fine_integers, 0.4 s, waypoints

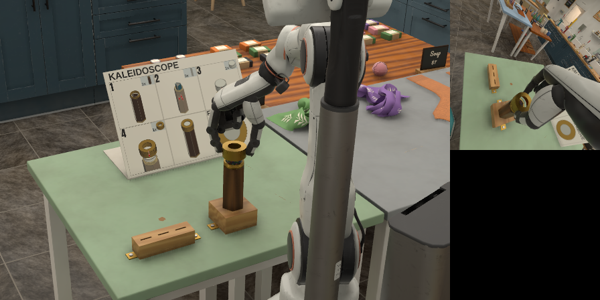R 505 -209 213, 0 0 -100, 82 58 -1, 32, tips 22 29 176, 22 102 178, 9 64 89, -15 61 79, -31 59 72. Camera -621 920 1043, 63 -62 -47, -69 -72 2
50531,-20857,21276,-14457,-27869,103,3215,2212,2920,17647,2171,10171,17823,910,6359,8879,-1460,6100,7933,-3109,5940,7182

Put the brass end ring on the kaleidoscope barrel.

50493,-20856,20366,-14457,-27865,97,1723,2346,4523,17347,2338,8544,17516,908,6362,8870,-1497,6148,7899,-3027,5901,7219
